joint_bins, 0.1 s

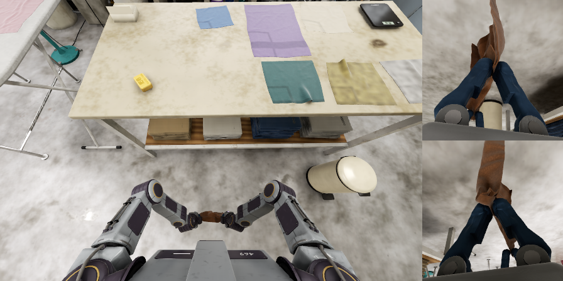R joints 48 7 29 87 5 36 -112, 94 -78 412, 0 24 -97, -100 -1 0, 3. L joints 49 3 25 87 4 36 -105, 92 77 410, 1 -23 -97, 100 2 0, 2. Torso joints 321. Base. Head 0 69. Camera 216 0 1338, 36 0 -93, 0 -100 0

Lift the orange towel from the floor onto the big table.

128 128 128 128 128 128 128 20 128 128 128 128 128 128 128 0 135 128 128 128 128 128
